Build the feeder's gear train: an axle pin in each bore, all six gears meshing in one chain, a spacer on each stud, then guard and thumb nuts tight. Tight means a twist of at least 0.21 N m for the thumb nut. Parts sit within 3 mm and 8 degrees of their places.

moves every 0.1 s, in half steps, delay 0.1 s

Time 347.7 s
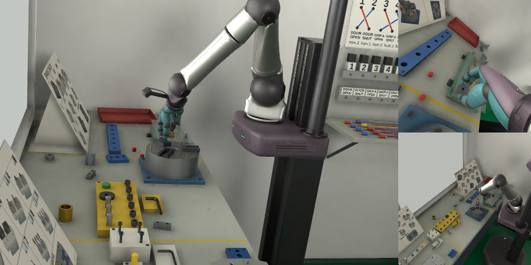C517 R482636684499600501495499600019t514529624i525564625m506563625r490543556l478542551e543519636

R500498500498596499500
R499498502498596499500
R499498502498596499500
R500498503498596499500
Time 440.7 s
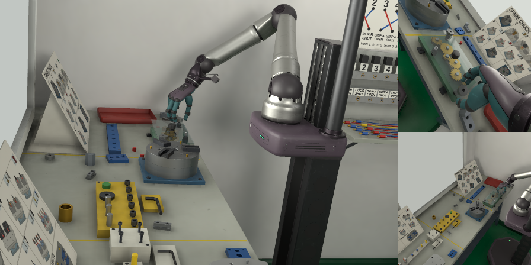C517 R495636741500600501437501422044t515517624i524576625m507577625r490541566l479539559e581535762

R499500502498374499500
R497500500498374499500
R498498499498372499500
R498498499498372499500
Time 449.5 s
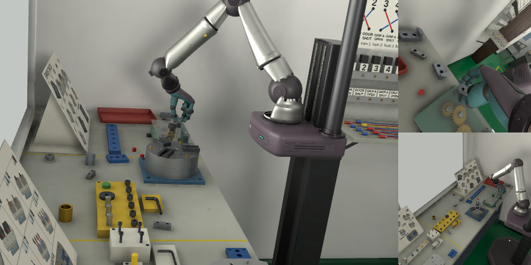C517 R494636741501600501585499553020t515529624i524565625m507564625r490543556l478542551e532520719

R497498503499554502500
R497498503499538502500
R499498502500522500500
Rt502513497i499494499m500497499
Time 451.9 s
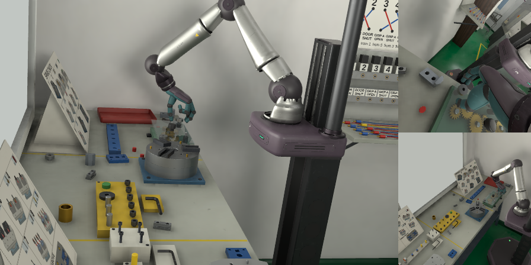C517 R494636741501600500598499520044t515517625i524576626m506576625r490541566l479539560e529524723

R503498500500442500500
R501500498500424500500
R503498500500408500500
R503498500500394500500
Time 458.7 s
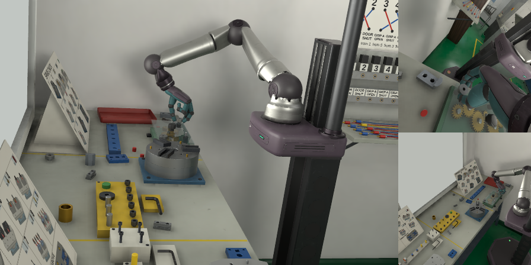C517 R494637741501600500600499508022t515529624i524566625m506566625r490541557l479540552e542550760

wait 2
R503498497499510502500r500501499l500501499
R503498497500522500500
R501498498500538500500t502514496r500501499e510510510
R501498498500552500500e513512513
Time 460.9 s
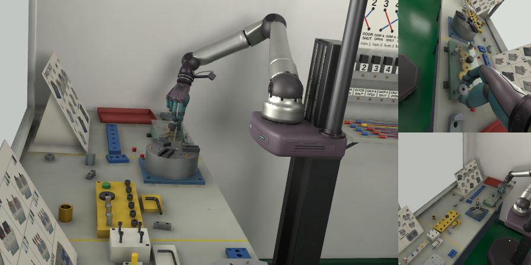C517 R494637742501600500461501408021t515528624i524565625m506565625r490543556l478542551e575541765

R500498500502596501500
R500498500502596501500t502517495i498493498
R501498498502596501500t502516496
R501498498502596501500t502515496
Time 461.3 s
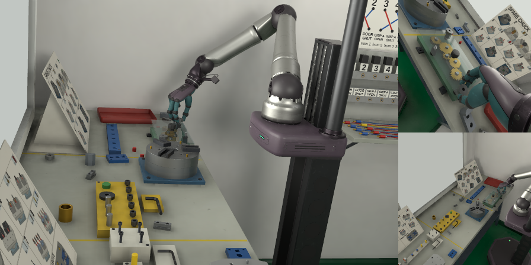C517 R495637742501600500415501447021t514528624i524565625m506565625r490543556l478542551e583528756

R500498500502596501500t502517495
R498498499502596501500t503519495i499492498m500494498
R500498497502596501500t503521493i499491497
R500498497503596500500
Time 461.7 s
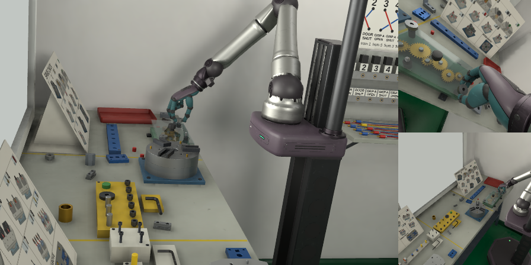C517 R495637741501600499400501498021t514528624i524565625m506565625r490543556l478542551e577516743

R498498499503594500500
R498496499503594500500m500493497e409454378
R500496500504594501500
R500496500503594500500
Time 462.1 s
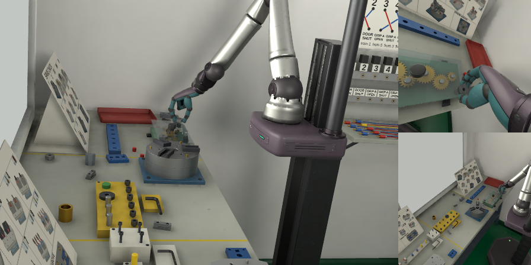C517 R494637741500600499410501543021t513529624i524564625m506565625r490543556l478542551e565509728

R500496500503596500500
R497496500503596500500t505520494e442500439
R498496499503596500500e448508465
R500496500501596498500
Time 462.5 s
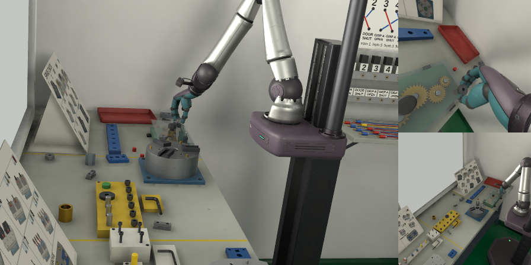C517 R495637741499600500450500587021t514528624i524564625m506564624r490543556l478542551e552507713

R498498499500596497500
R498498499500596497500
R498498499500594497500
R498498499501594498500
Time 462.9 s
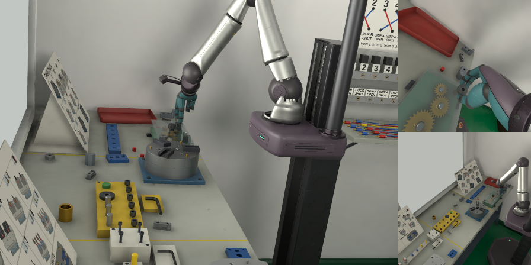C517 R495637741500600500495500600021t515528624i524564625m506564624r490543556l478542551e546509713

R498498499500594500500t503521493m500495498e451534522
R498498499500596500500e453538529
R497498500500596500500
R497498500500596500500
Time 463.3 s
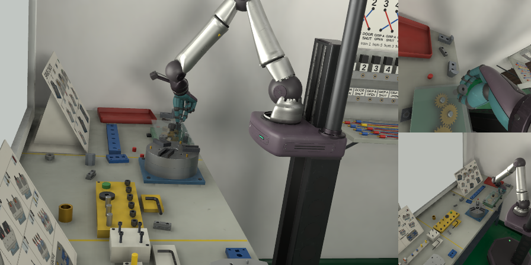C517 R494637741500600501547499588021t515529624i524565625m506564624r490543556l478542551e539514715

R497498500500596500500
R499498502500594500500
R499496502500588500500
R499496502500576500500
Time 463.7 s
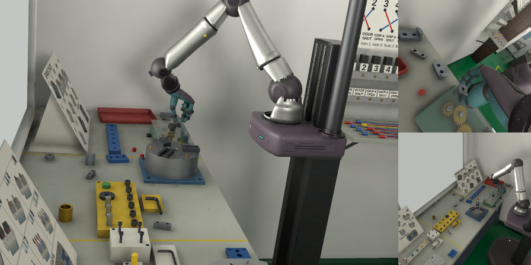C517 R494637741501600501585499552020t515529624i524565625m506564624r490543556l478542551e532520719

R499496502499560502500
R500498500499546502500
R500498500499528502500
Rt502516495i498492498m500496498
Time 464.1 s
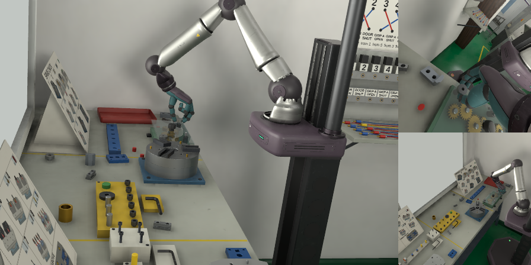C517 R494637741501600500598499521020t515529624i524565625m506564624r490543556l478542551e530524723

R502496501500506500500t501506498i499497499m500498499
Rt500499500i500501500m500501500
Rt500497500i500503500m500503500
R499498502t500496500i500505500m500505500
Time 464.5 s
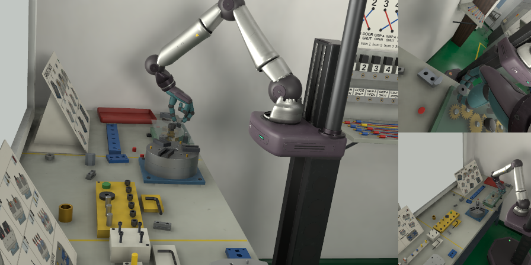C517 R494636741501600500599499516024t515526624i524566625m506565624r490543556l478542551e530524723

Rt500490500i500511500m500510501r500498503l500499501
Ri500508500m500509501r500498506l500498505
Rt500494500r500499505l500499504
Rr500500503l500500505
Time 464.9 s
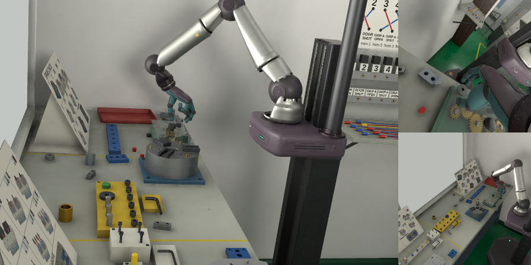C517 R494636741501600500599499517042t515518624i524575625m506575625r490541560l478540553e529524723

Rr500500502l501499504
Rr500500502l501499504
Rr500500502
Rt500501500r500500502
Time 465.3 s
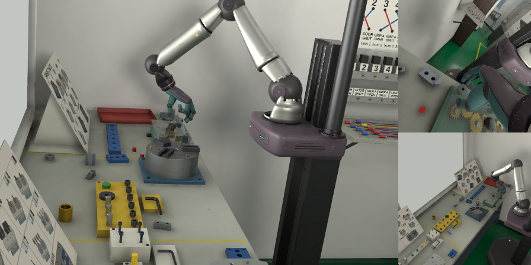C517 R494636741501600500599499517043t515517624i524576625m506576625r490541564l479539559e529524723

Rr500500502l500500501
Rr500500502
hold
Rr500499501
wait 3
R503498500500498500500
R503498500500488500500
R503500500500476500500
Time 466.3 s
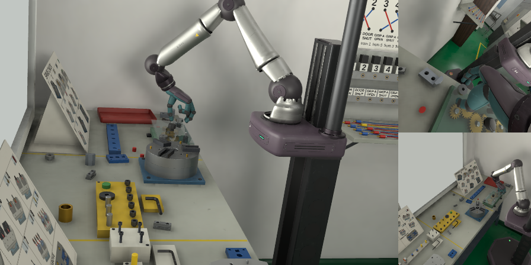C517 R494636741501600500598499517043t515518624i524576625m506576625r490540566l479539560e529524723

R501500498500458500500
R503500500500442500500
R503498500499424502500
R503498500500408500500
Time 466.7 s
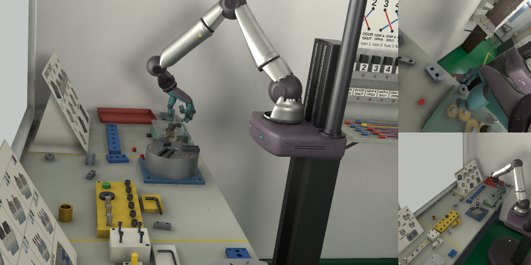C517 R494637741501600500592499540043t515518624i524576625m506576625r490540566l479539560e530523722

R503498500500394500500
R501498498500382500500
R503498500500376500500
R504498498500374500500
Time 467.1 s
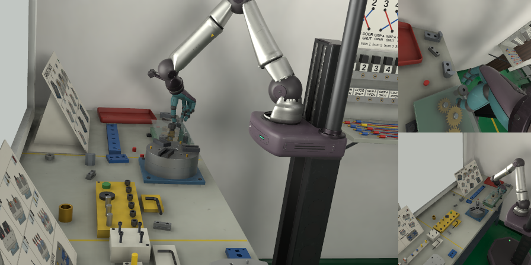C517 R494637741501600500553500585043t515518624i524576625m506576625r490540566l479539560e536517718

R503498497500374500500
R503498497500374500500
R503498500500372500500
R504498498500374500500
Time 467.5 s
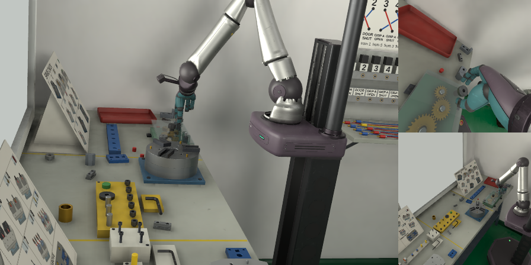C517 R494636742501600501485499599043t515518624i524576625m506576625r490540566l479539560e546510714

R505498497498382499500
R508500496498390499500e560490537
R507502498498398499500e566502568
R507502501497402500500e579516596
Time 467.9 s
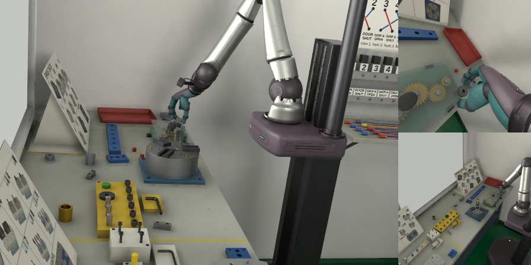C517 R494636741501600501428500569043t515518624i524576625m506576625r490540566l479539560e555507715

R504500501497404500500e589528615
R503498503497400500500
R501496506499390502500
R501496508497382503500
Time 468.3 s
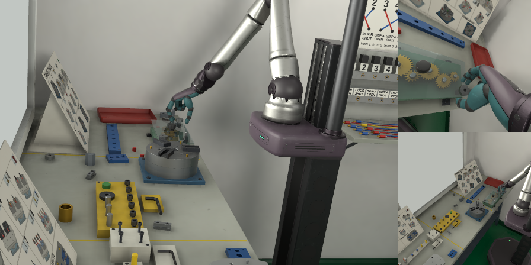C517 R494637740502600500402502520043t515518624i524576625m506576625r490540566l478539560e567510731

R500494510497376503500e588600635
R501494511497374503500e555604616
R498496509497374503500
R499498507497374503500
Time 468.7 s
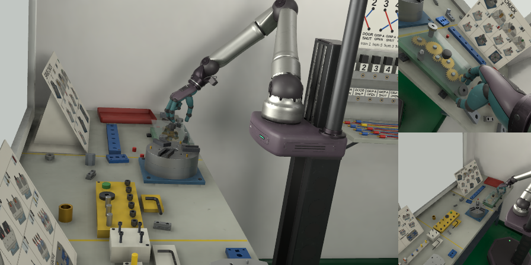C517 R495636741501600501417502445043t515518624i524576625m506576625r490540566l479539560e582528756

R499498504496374502500
R499498504497374500500
R499500502498374499500
R497500500498374499500
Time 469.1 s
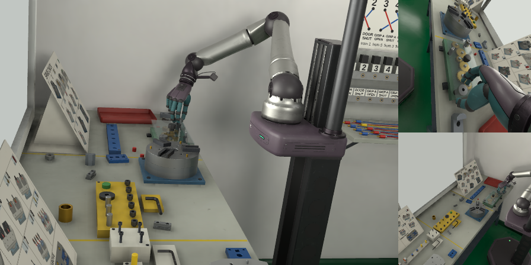C517 R494636742500600501465501406043t515518624i524576625m506576625r490540566l479539560e578539764

R498500499498374499500
R498498499498372499500
R498498499498372499500
R497498497500372497500
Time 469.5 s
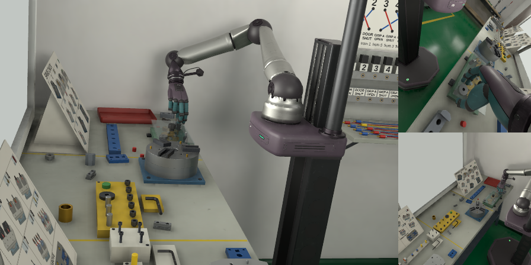C517 R494636742500600500535500406043t515518624i524576625m506576625r490540566l479539560e563548767

R497498497500374497500e413522477
R498498496500378497500e427514476
R498498496501384498500e441506474
R500498497500398500500
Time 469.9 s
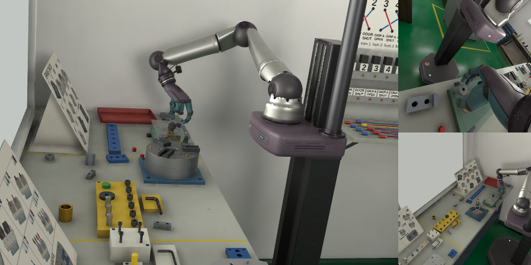C517 R494636742500600500587500451043t515518624i524576625m506576625r490540566l479539560e549551764

R501498496500412500500
R503498497500430500500
R503498497501446498500
R501500498501464498500
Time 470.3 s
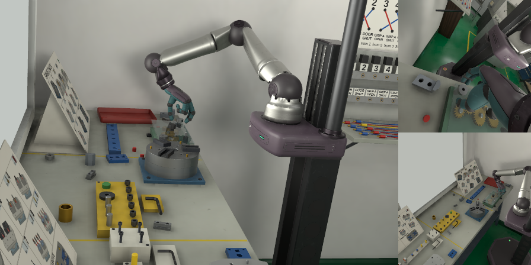C517 R494636742500600500600500500043t515518624i524576625m506576625r490540566l479539560e543550760

hold
hold
hold
hold
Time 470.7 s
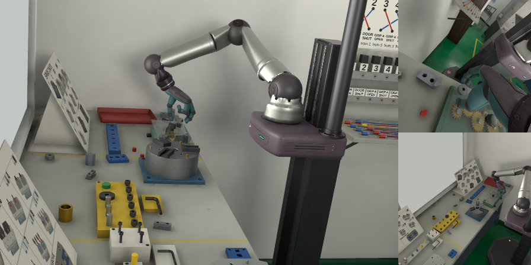C517 R494637741501600500600499509043t515518624i524576625m506576625r490540566l479539560e542550759

Rt500501500m500499500
Rt500509499i500496500m500495499r500501499l500500499
Rt500502500i500498500m500498500r500501500l501500500
Rt501512498i499494499m500494498r500500499l500500499
Rt500499500i500500501m500500501r500500501l500500501
Rt500509498i500496499m500496499r500500499l500500499
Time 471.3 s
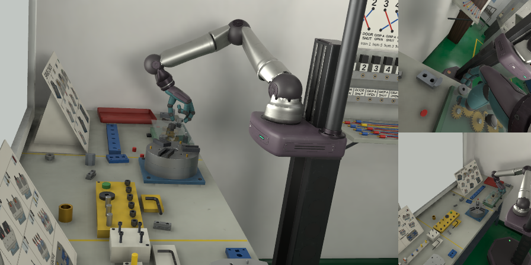C517 R494637741501600500600499509031t516525623i523572625m506571624r490540565l479539559e542550759

Rt499500501i500497501m500497501r500500501l500500501
Ri500495500m500496500
Rt500495502m500497501
Rt500496500i500495500m500496500
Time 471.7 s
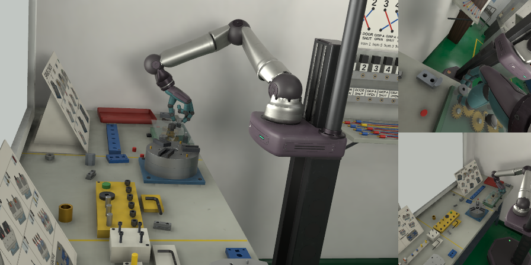C517 R494637741501600500600499509028t515525625i524567625m506567625r490540566l479539560e542550759

Ri500495500m500495500
Rt500502500i500499500m500499500
Rt501515497i499495498m500495498r500500498l500500498
Rt502525493i498490496m499490495r500500497
Rt503529490i498486495m499486494l501500497
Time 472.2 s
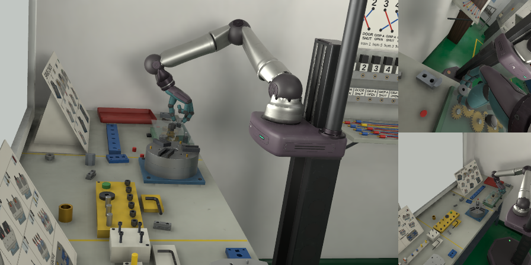C517 R494637741501600500600499509022t515528624i523565625m506566625r490540565l479539559e542550759

Rr500500497l501501497
Ri498486495m500486494r500500497
Rt502525491i498486496l500500498
Rt500517494i499490497m500490496r500500497l500500498
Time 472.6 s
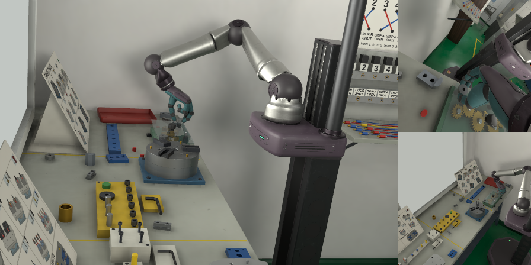C517 R494637742501600500600499509021t516529624i523565625m506565625r490540561l479540556e542550759

Rl500500498
Rr500501497l500501498
R501498498500506500500r500501497l500501498
R501498498500514500500
R501498498500524500500
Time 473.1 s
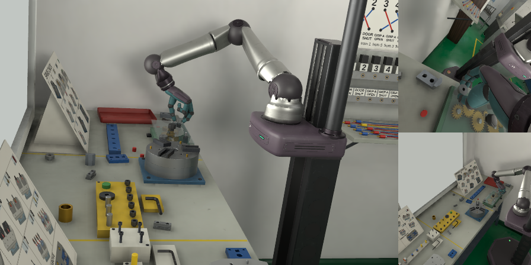C517 R494637742501600500600499506021t515529624i524565625m506565625r490541557l479541552e542550760

R501498498500536500500t501519494r500501499l500501498e508510509
R501498498502548501500t502522493i498489497m499488496e513512513
R501498498502560501500t503524492i498487496m499486495
R501498498499570502500t503525491m499486494r499501499
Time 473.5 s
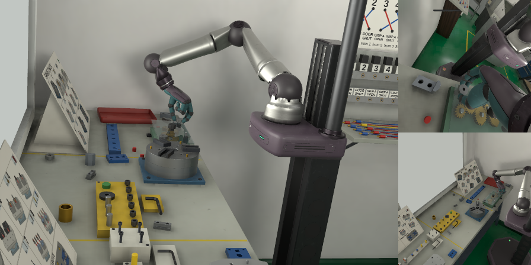C517 R494637742501600501598499482021t515530623i524565625m506566625r490542556l478542551e544551761

R501498498499574502500t502517495i498490497m500489496
R501498498499576502500t501519494i498489497m500488496
R500498497500576500500t502522492i498488496m500487495r500501500
R500498497500578500500t502526491i498486496m499486494
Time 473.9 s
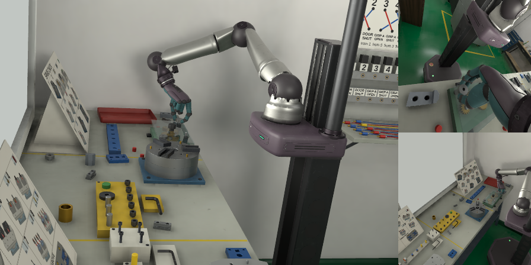C517 R494637742501600500586499448021t515529624i524565625m506566625r490543556l478542551e547552763

R500500497500578500500t502526490i498486495e547496518
R500498497502578501500e553494518
R500498497502578501500m500486494
R500498497502578501500
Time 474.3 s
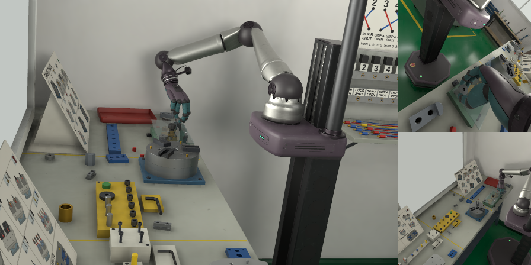C517 R494637742501600500551500414020t515529624i524564625m506565625r490543556l478542551e556550766

R498498499499578502500
R498498499500578503500
R498498499500578503500
R498500499502578501500
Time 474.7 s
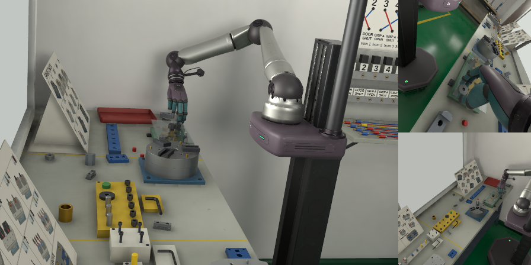C517 R494637742501600500516500401020t515529624i524564625m507565625r490543556l478542551e563548767

R498500499502578501500
R498498499502578501500
R498498499502578501500
R500498500502578501500
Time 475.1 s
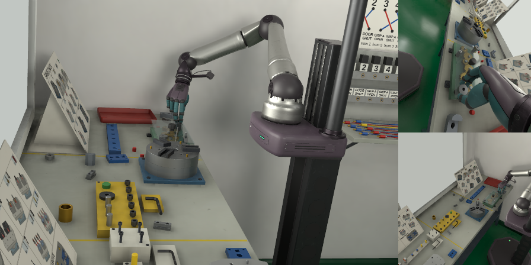C517 R495637742501600500467501405020t516529624i524564625m507565625r490543556l478542550e575541765

R500498500502578501500
R500498500502578501500
R500498500502578501500
R500498500502576501500
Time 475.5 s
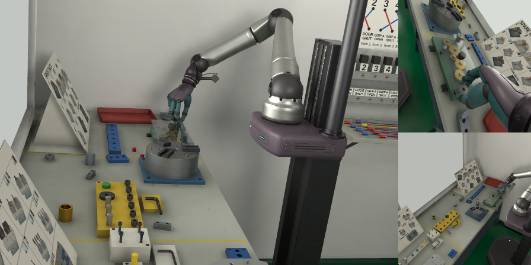C517 R495637741501600500431501428020t516529624i524564625m507565625r490543556l478542550e581533760

R499498502502576501500
R499498502502570501500
R499498502502562501500
R499498502502548501500
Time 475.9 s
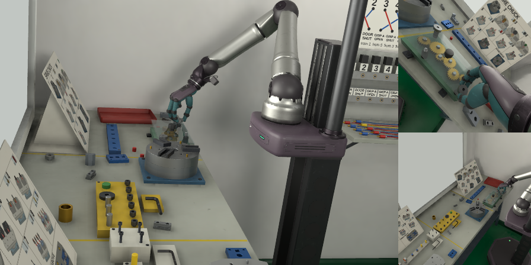C517 R495637741501600499408501461020t515529624i524563625m507565625r490543556l478542551e582525753

R499498502502538501500
R499498502502524501500
hold
hold
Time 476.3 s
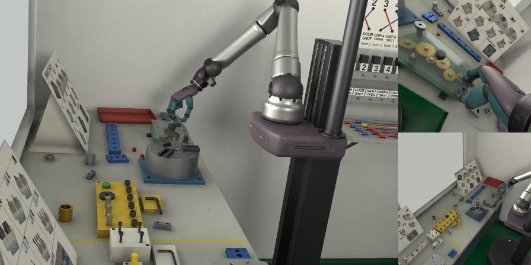C517 R495637741501600499403500476020t515529624i524563625m507565625r490543556l478542550e581522750

hold
hold
R499498502503508500500
R499498502503518500500
R499498502503532500500
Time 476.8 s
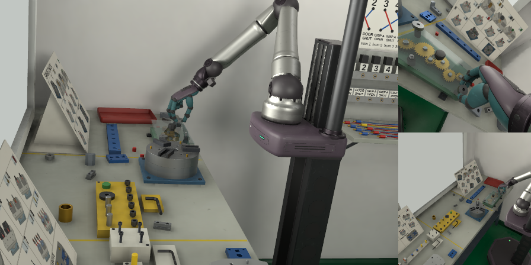C517 R495637741501600499402500478020t515529624i524563625m507565625r490543556l478542551e581521749

R500498503502544501500
R500498503502552501500
R500498503502554501500
R499498502503556500500
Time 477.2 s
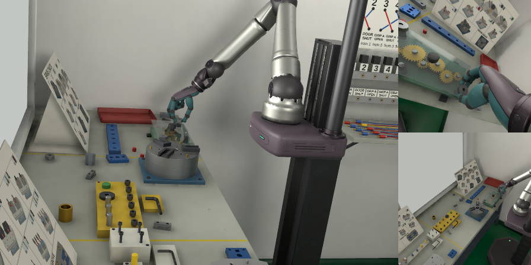C517 R495637741500600499400500500020t515529624i524563625m507565625r490543556l478542550e577516743

R499498502501556498500
R500498503503556500500t504527489i497489496
R500498503503554500500
R502498504503548500500
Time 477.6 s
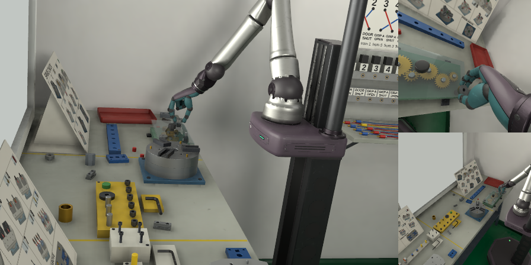C517 R494637741501600499405501530020t514529624i524562624m507565625r490543556l478542550e568510731

R503498503503538500500
R503498503503524500500
hold
hold
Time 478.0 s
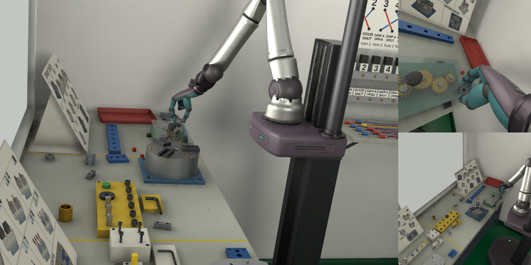C517 R494637741500600500414500551020t514529623i523563624m506565625r490543556l478542550e560507721

R502498504500502500500
hold
hold
Rt506527490
hold
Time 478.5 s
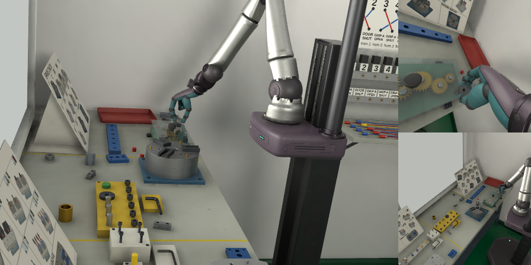C517 R494637741500600500415500553020t514529623i523563624m506565625r490543556l478542550e560507721

R503498503501504498500
R503498503501512498500
R503498503501526498500
R503498503502538501500e469494459
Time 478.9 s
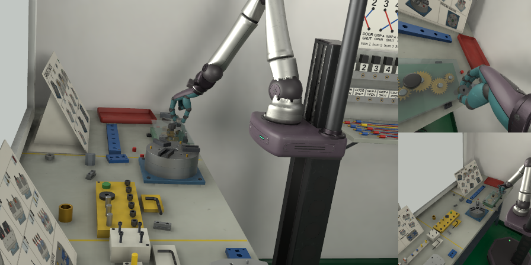C517 R494637741501600500417501556020t514529624i523563624m506565625r490543556l478542550e558507718

R503498503502548501500e466496456
R503498503502554501500e466498459
R503498503501556498500e470502465
R503498503501558498500
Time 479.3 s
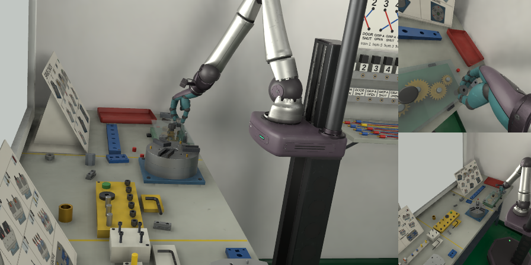C517 R494637741500600500434500575020t514529623i523562624m507565625r490543556l478542550e553507712

R503498503501558498500t507528490i499490497
R506498502501558498500
R506498502501552498500
R506500502501544498500t509528489m499485493
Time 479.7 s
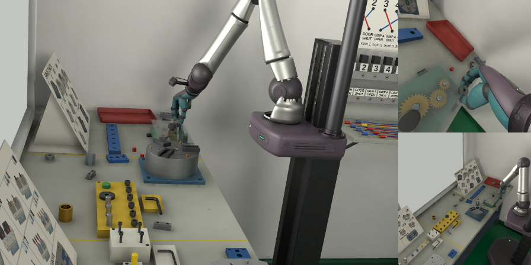C517 R494637741500600500457500590019t512529623i524561624m507566625r490543556l478542551e549507709

R506500502500532497500
hold
Rt511527490m498483493
R507500501500504500500
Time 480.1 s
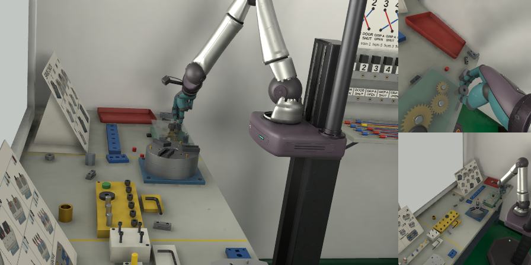C517 R494637741501600500476500597019t512530623i524561624m508567625r490543556l478542550e547508709

hold
hold
Rt511527489i497491497
hold
